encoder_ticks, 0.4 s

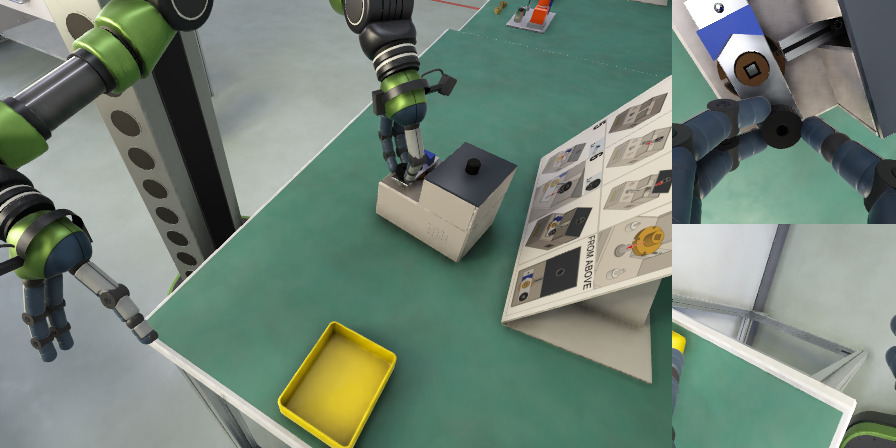R joints 107 -14 96 69 -89 53, 161 -571 95, 42 -42 -80, -90 -13 -41, 126, tips 0 -75 146, 12 74 147, -12 74 147. L joints -48 13 79 6 -43 165, 464 -205 117, 17 -9 -98, 51 -84 16, 19, tips 0 19 146, 12 -17 146, -12 -17 146. Torso joints 816. Base. Camera 478 -710 522, -16 65 -74, 97 24 0
3260,1884,3135,2837,1040,2653,126,0,-75,146,12,74,147,-12,74,147,1501,2197,2944,2113,1563,3927,19,0,19,146,12,-17,146,-12,-17,146,816,0,0,2048

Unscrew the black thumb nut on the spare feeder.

3261,1884,3136,2837,1040,2653,126,0,-75,146,12,74,147,-12,74,147,1554,2245,2889,2435,1352,3318,28,0,24,146,12,-21,146,-12,-21,146,816,0,0,2048
